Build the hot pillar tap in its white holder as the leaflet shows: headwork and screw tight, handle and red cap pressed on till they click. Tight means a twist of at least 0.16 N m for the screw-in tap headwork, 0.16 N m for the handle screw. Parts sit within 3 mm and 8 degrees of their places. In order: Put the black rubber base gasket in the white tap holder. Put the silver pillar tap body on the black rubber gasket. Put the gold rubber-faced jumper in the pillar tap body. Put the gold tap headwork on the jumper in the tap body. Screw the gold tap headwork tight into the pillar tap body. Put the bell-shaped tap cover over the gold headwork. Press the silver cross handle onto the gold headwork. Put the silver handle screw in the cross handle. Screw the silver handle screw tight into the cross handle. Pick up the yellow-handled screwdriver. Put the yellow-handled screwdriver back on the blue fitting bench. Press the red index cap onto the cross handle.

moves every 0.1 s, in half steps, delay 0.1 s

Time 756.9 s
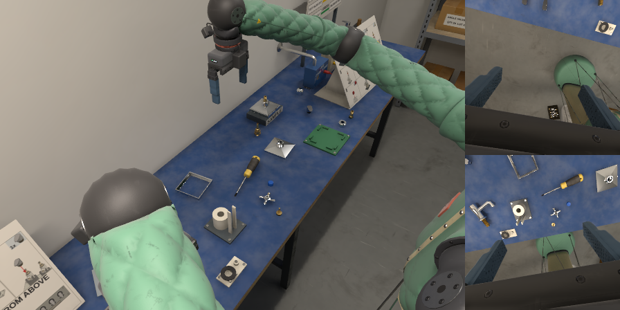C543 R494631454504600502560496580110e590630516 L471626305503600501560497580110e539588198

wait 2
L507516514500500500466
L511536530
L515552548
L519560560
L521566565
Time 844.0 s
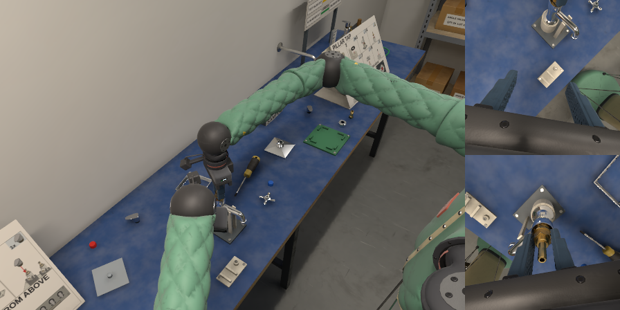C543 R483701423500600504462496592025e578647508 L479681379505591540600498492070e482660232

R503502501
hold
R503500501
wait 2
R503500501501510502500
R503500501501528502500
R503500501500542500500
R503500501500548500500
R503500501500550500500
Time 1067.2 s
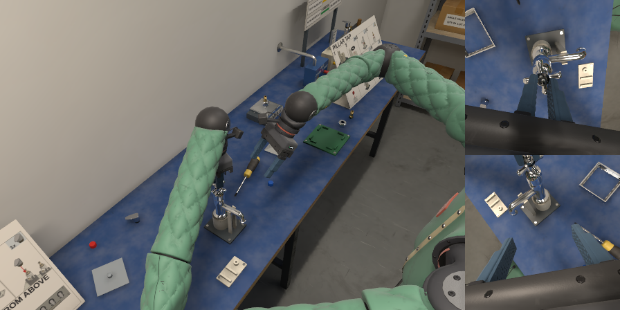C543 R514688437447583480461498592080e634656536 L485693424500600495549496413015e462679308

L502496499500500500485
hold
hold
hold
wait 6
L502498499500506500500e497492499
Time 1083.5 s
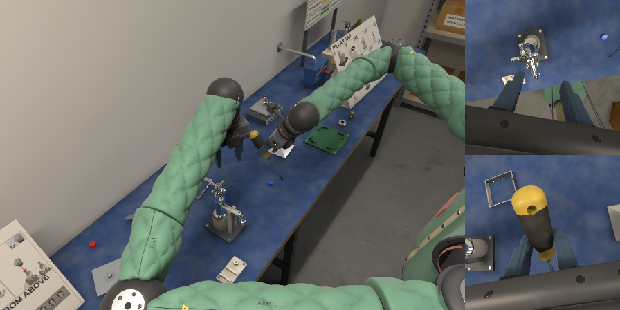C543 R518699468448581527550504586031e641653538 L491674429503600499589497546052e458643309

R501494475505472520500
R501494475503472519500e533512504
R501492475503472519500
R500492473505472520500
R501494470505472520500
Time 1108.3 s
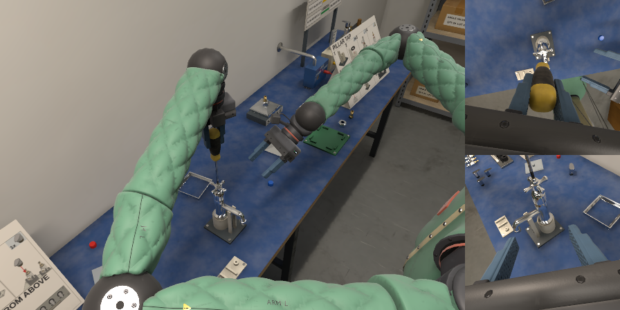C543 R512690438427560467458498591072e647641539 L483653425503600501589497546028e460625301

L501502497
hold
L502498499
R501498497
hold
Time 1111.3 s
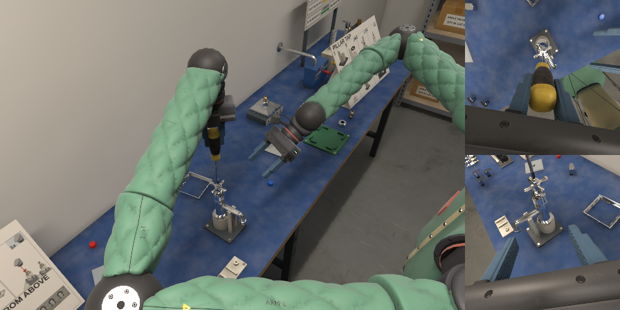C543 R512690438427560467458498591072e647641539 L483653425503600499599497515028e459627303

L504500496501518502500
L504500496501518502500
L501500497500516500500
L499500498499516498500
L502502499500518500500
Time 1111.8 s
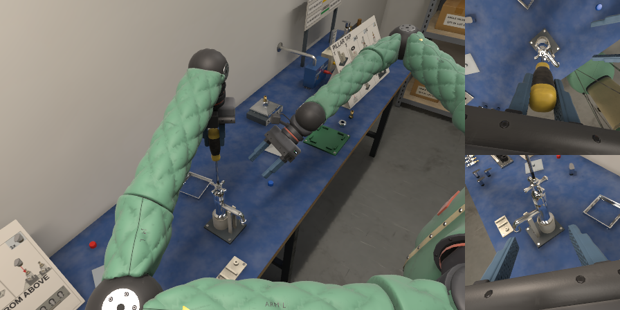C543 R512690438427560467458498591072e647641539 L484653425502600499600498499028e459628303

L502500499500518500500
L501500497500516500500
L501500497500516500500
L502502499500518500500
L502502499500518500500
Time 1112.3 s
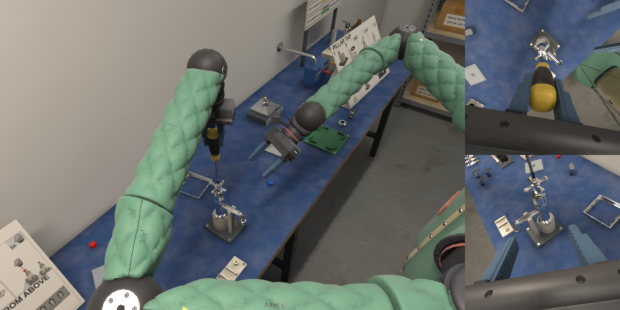C543 R512690438427560467458498591072e647641539 L484653425503600499599497484028e459629303

L501500497500516500500
L501500497500516500500
L502500499500516500500
L506500499499518503500
L506502499499518503500
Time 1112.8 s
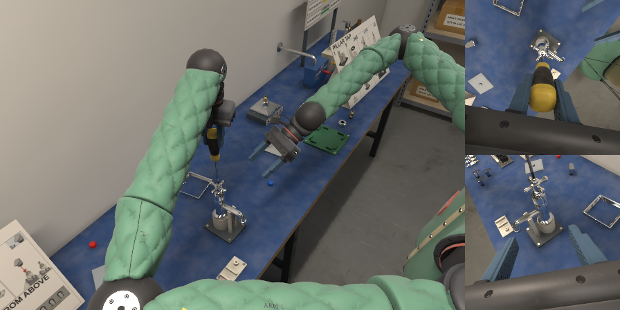C543 R512690438427560467458498591072e647641539 L484653424503600499595497469028e459630303

L502500499500518500500
L502500499500516500500
L501500497500516500500
L501500497500516500500
L502500499500516500500
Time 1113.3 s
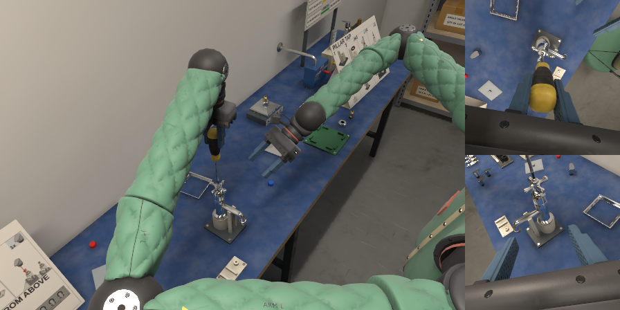C543 R512690438427560467458498591072e647641539 L484653424501600498589498455028e459631304

L502500499500518500500
L502500499500518500500
L502500499500516500500
L502500499500516500500
L502500499500516500500
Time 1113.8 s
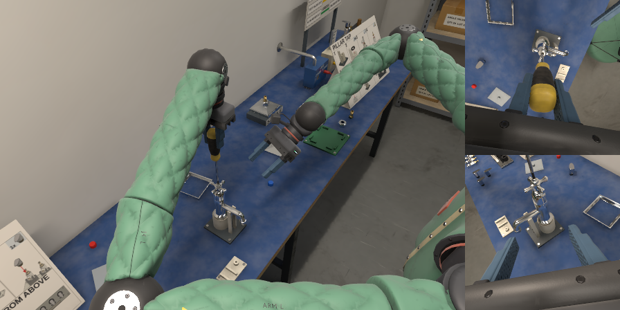C543 R512690438427560467458498591072e647641539 L484653424501600498581498442028e459632304

L502500499500516500500
L501496497500498500500
hold
hold
hold
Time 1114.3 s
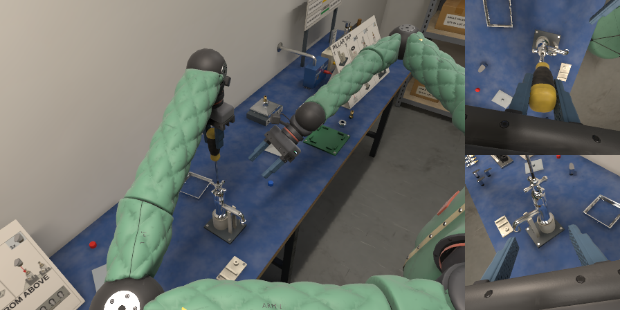C543 R512690438427560467458498591072e647641539 L484653424502600498578497438028e459632304

hold
hold
L502500499
L502502499
L502504499
hold
L501502497
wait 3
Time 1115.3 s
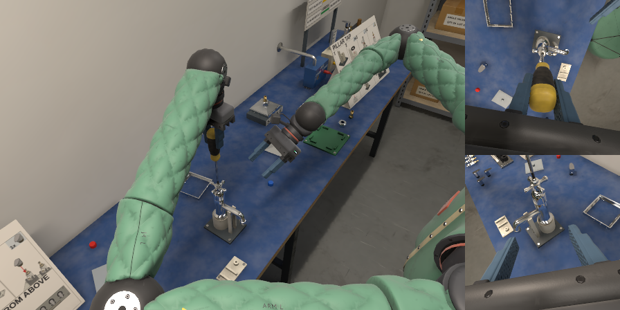C543 R512690438427560467458498591072e647641539 L484653424501600498578497438028e459632304

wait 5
L502504499
hold
L501506497500502500500
L501506497500514500500
L502506499500528500500
L501504497500534500500
L501506497500536500500
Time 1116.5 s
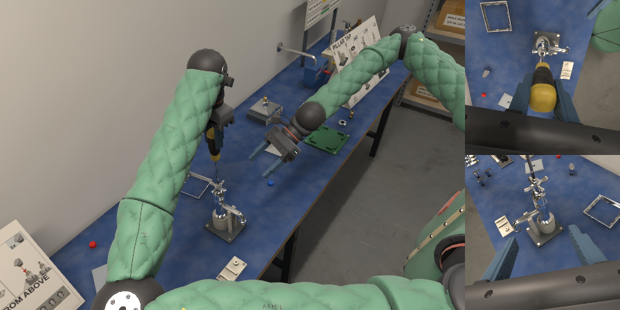C543 R512690438427560467458498591072e647641539 L484653424501600498572498431028e459633304

L501506497500530500500
L501496497500488500500
hold
hold
hold
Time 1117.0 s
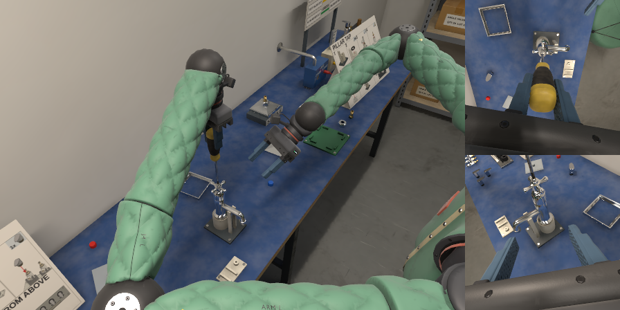C543 R512690438427560467458498591072e647641539 L484653424501600498567497426028e459634304

hold
L504498498e500496504
L501500497e501490502
Le502486504
L501502497e502488504
L502504499e501490502
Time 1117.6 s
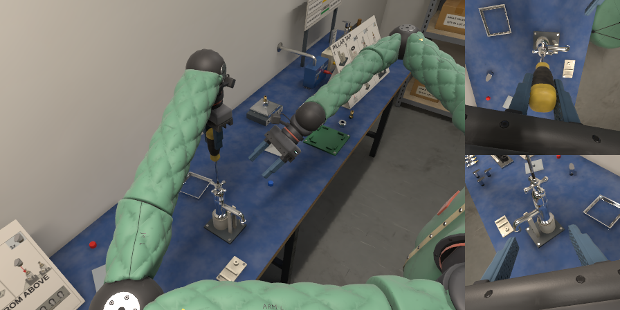C543 R512690438427560467458498591072e647641539 L484653424501600498567498426028e459631303

hold
hold
hold
hold
L501504497500502500500
L501506497500504500500
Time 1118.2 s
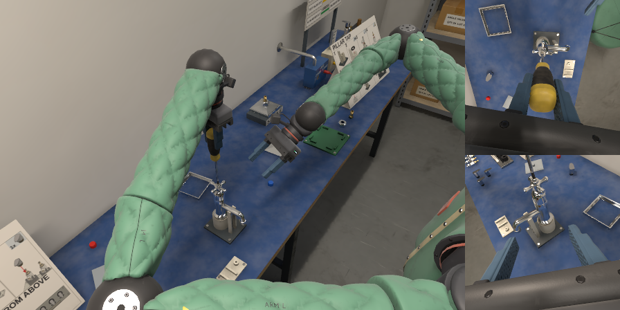C543 R512690438427560467458498591072e647641539 L484653424501600498567498426028e459629303

L501506497500506500500
hold
L501508497500506500500
hold
L501508502498506501500
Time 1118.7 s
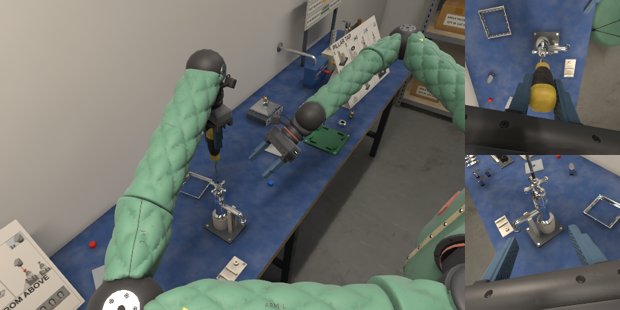C543 R512690438427560467458498591072e647641539 L484653424501600498564498423028e459629302

L501506502498506501500
hold
L504508498501504502500
L503508496501506502500
L500506496502506499500
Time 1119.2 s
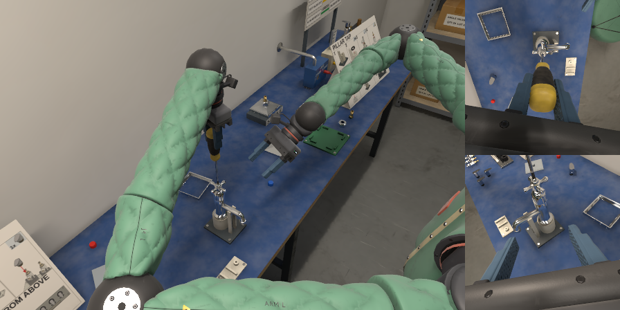C543 R512690438427560467458498591072e647641539 L484653424501600497561497421028e459629303

L500506496502506499500
L499506498500506500500
L501498497500500500500
hold
hold
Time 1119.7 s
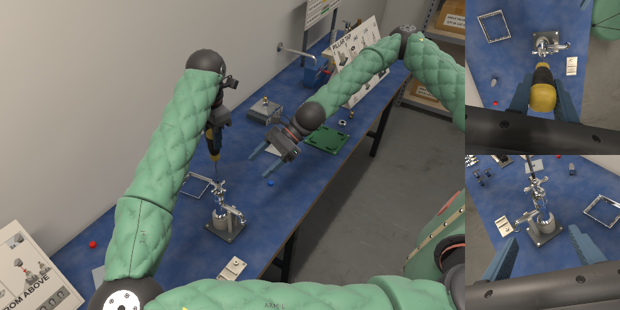C543 R512690438427560467458498591072e647641539 L484653424501600498559498419028e459630303

hold
hold
hold
hold
hold
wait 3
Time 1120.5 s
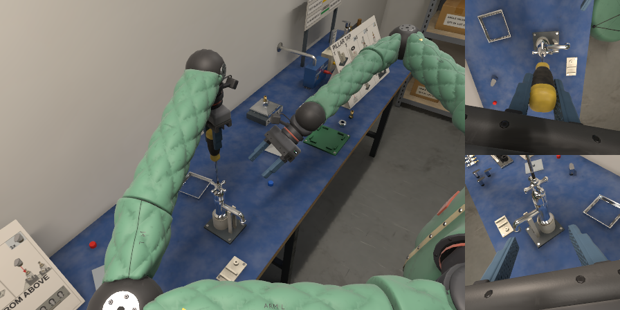C543 R512690438427560467458498591072e647641539 L484653423501600498559498420028e459630302

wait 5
L501498497500498500500
L501498497500494500500e502488504
L501498497500494500500e504476503
L503496496e504478503
L503494496e502488508
L501490497e500498509
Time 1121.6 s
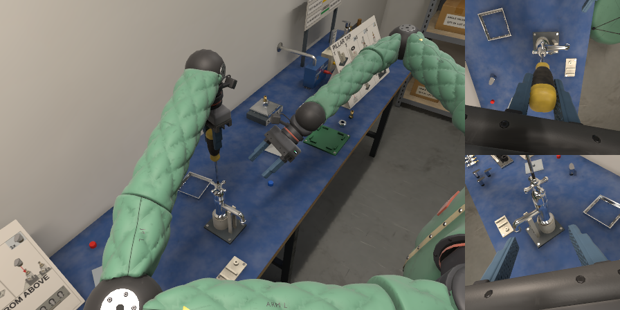C543 R512690438427560467458498591072e647641539 L484653423502600498562498422028e460625301

L501488497e500500513
L501488497e500500513
L504488498
L504492498
hold
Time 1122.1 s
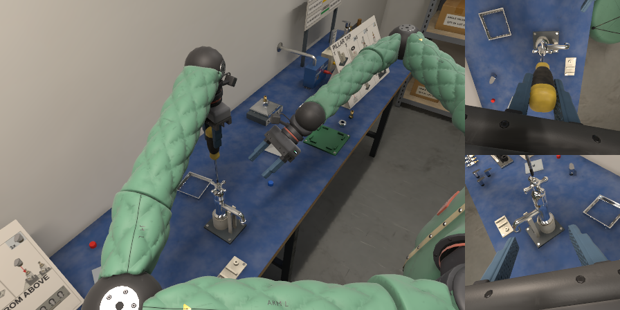C543 R512690438427560467458498591072e647641539 L484651423501600498562498422028e460624301

hold
R502500499499500503490 L504486503498492501500
L511476504497482504500
R504500500497500504500 L520474508499474503500
R504500500496500506500 L526478512500470500500
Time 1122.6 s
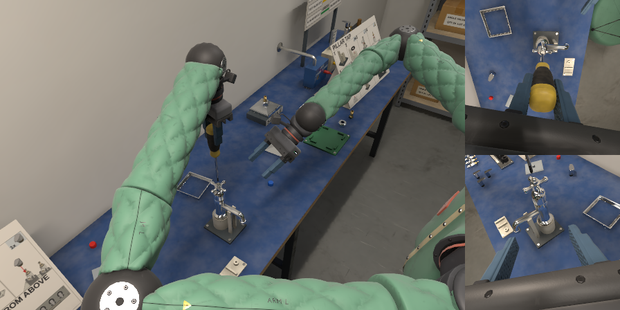C543 R512690438426559467458498591066e647642539 L485649424501600497567497425028e460622302

R504502500497500508500 L529488514500466500500
R502502499497500508500 L532496515500464500500
R502502499496500506500 L530500516500466500500e503490532
R500502500496500506500 L530498516500466500500e503488528
R500502500496500506500 L530496516500466500500e503492532
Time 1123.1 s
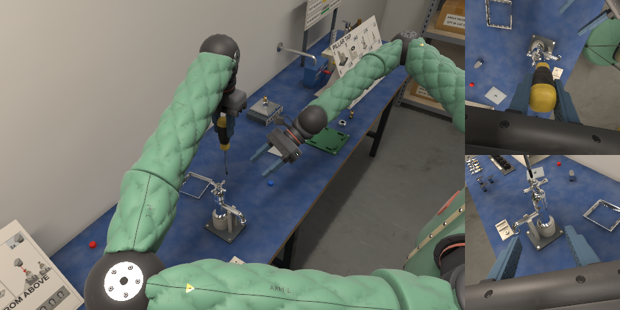C543 R513691439423554466458498591062e650647539 L491647428501600497584498446028e461618308

R502500499496500506500 L532494515500466500500e503492532
R502500499497500508500 L532496515500466500500e503490528
R504502498497500508500 L531498514500464500500
R502502499496500506500 L528504511502464499500
R502502499495500507500 L526510512502466499500
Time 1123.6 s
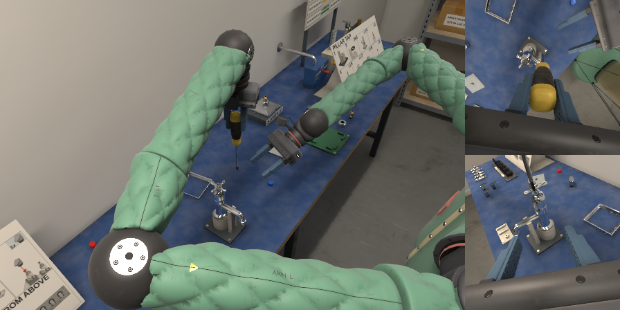C543 R513692439420548464458498591062e653653539 L499647434502600497598498478028e462614314

R500502500495500507500 L524524513500466500500
R503502501496500506500 L521536512500466500500
R503500501497500508500 L519544511500464500500
R504504498497500508500 L517546507500466500500
R501504497496500506500 L518548505500466500500e497514513
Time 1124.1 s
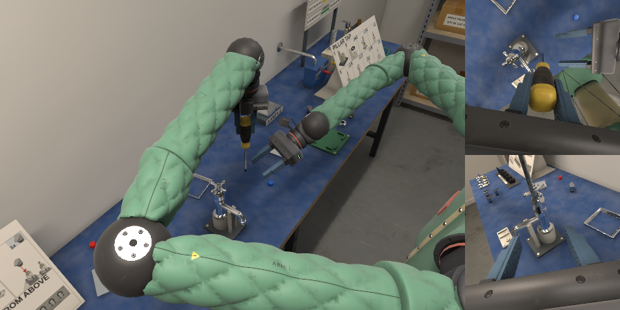C543 R513693440417541462458499591062e657659539 L504655438502600498599498510028e462615318

R499502498496500506500 L517546498502466499500e499514512
R499502498497500508500 L514544502502468499500
R498502496497500508500 L512548507500470500500
R496502496496500506500 L509552509498480501500
R495502494496500506500 L504558503
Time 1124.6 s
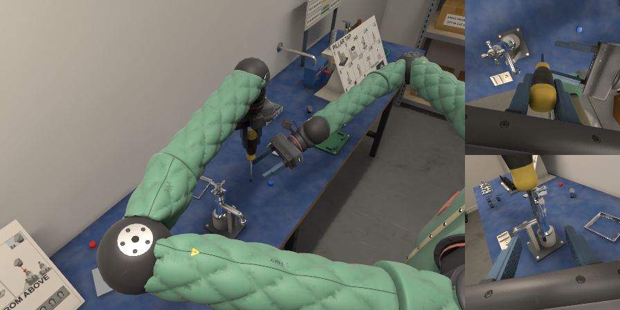C543 R513694440415535461458499591062e660667538 L508669440503600499592498540028e462618321

R491502491496500506500 L502562495500496500500
R489502487 L504560494501496502500
R488502488497500504500 L505558497499496503500e497530517
R487502491496500506500 L505556502e499526521
R490502494 L504544504498498501500
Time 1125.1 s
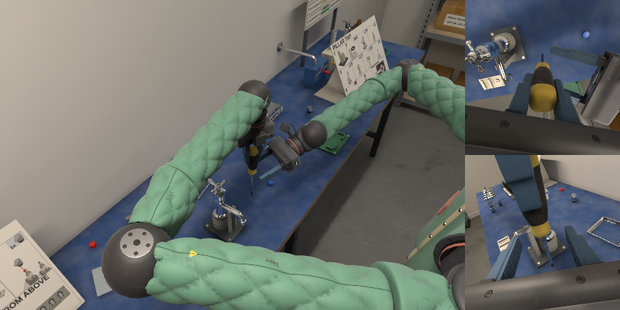C543 R510695439413530460458500591062e658673537 L508685440502600498589499545028e460626323

R495500494e488518495 L504530503
R497496495 L502514499
R499498494498500501500
hold
hold
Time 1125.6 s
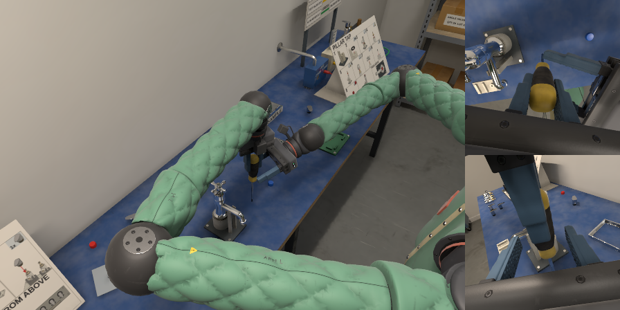C543 R509696438413528460458500591062e657678536 L509693441501600497589500546028e460629325

hold
hold
R501498497500500500480
R498498496
R496500496
R495500494
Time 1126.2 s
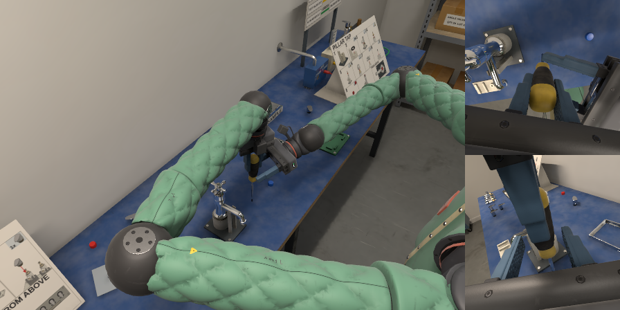C543 R508696438413527459458501591044e657679536 L509693441501600497589500546028e460629325

R496500496
hold
hold
hold
R501496497502500499460
R501496497502500499460
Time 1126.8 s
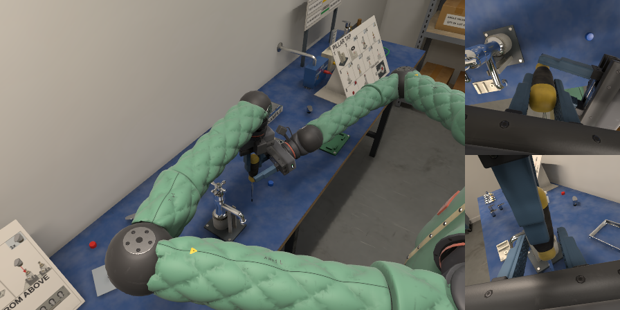C543 R508697438413527459458501591042e656679536 L509692441501600497589500546028e460629325

R501498497500500500460
R502498495500500500468
hold
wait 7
L501496497501498502520
hold
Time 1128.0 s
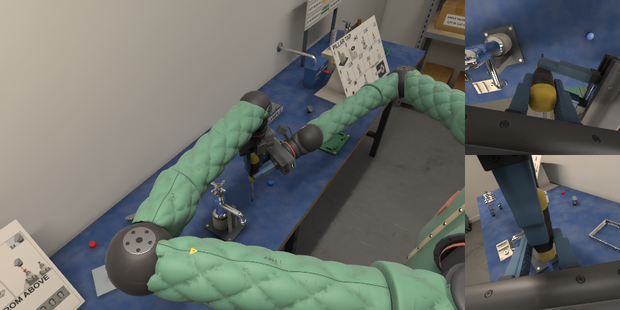C543 R508696438413527460458501591031e656678536 L509693441502600497589500546028e460629325

R501498497
hold
hold
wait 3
L500498496
hold
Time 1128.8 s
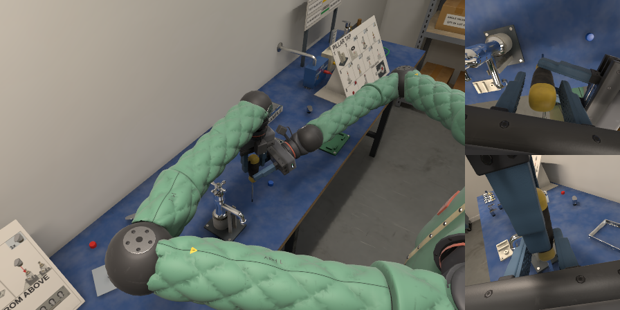C543 R508696438413527460458501591031e656678536 L509692441501600497589501546048e460629325

hold
hold
L501482497
L502464499
L502446499
L501440497
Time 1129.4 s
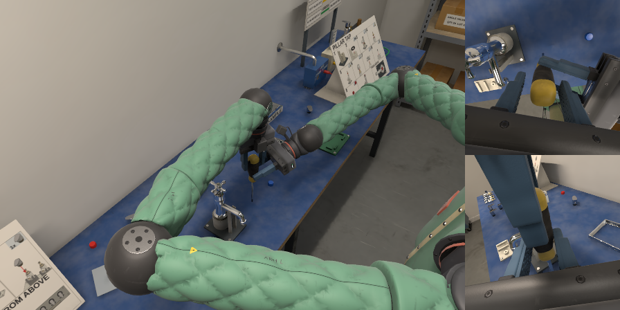C543 R508696438413527460458501591031e656678536 L509689441501600497589500546048e461627325

L501434497
R504498498 L498438496500500500490e504472500
R513498509503506496500 L488462490
R524498522505512491500 L476484483502498499500
R537500533506520486500 L463494476502494499500
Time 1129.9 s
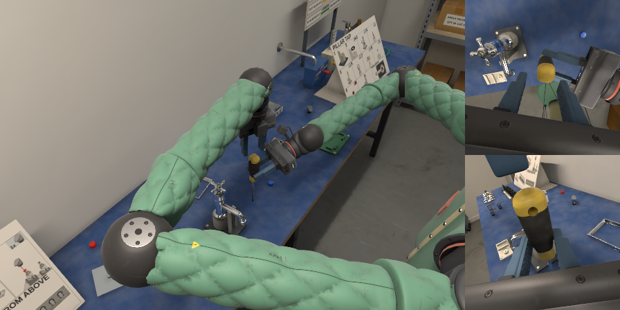C543 R509697439412528461459500591031e657678536 L508675441501600497589501546038e462620323

R542502540507524483500 L452492470502494499500
R539502543506526481500 L447494466502494499500
R530500543505526479500 L445496465502494499500
R515500535501526479500 L446498467502494499500
R504502527497528481500 L444498468502494499500e498510459
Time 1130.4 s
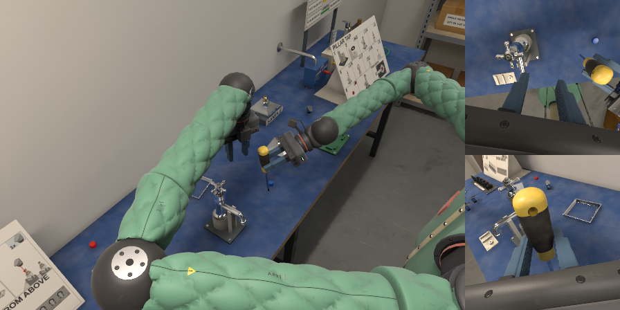C543 R517697449412542479477500597031e667674537 L497674434502600499586499550038e460622311

R499502521497528481500 L444498468502494499500e499508462
R498502519497528481500 L445496469502494499500e499510467
R500500518496528482500 L446500476500494500500e498514474
R501500520496528482500 L446504480500494500500e499512485
R502500521495528480500 L446512482500492500500
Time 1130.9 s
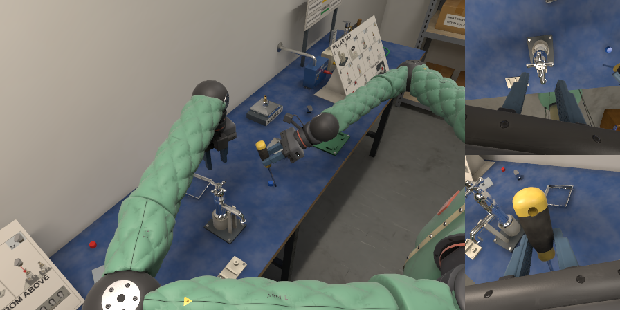C543 R518698456418558501505505600031e661673537 L481674427503600500583497555038e460624300

R501500524497528479500 L446514482500492500500
R500500522497526481500 L447516484500494500500
R500500522496528482500e456486497 L446516485500494500500
R500498522496528482500 L449516487501494502500
R502498521497528479500 L445516487501494502500
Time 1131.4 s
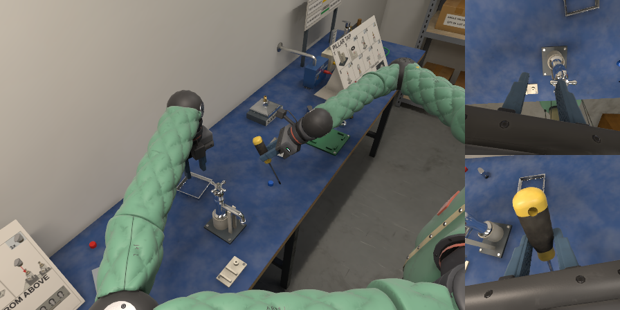C543 R518699463432571517530506595031e652670537 L466679423504600500580497560038e460627294

R503500521497526479500 L446516486500494500500
R503500521496526482500 L446516486500494500500
R504502522496528482500 L446518486501494502500e498514501
R503502523496528482500 L446520485501494502500e499512498
R502502521496528482500 L446518485501494502500e498512505
